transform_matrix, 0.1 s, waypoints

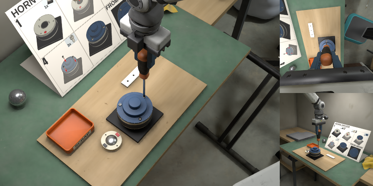R 516 217 248, 0 -1 -100, -91 -41 0, 29. Camera 0 494 1014, 48 -24 -84, -45 -89 1
matrix: 0.411 -0.911 0.001 0.516 -0.911 -0.411 -0.008 0.217 0.008 0.002 -1.000 0.248; gripper: 0.029

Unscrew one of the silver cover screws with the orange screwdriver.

matrix: 0.812 -0.583 0.002 0.516 -0.583 -0.812 0.002 0.219 0.000 -0.002 -1.000 0.245; gripper: 0.000
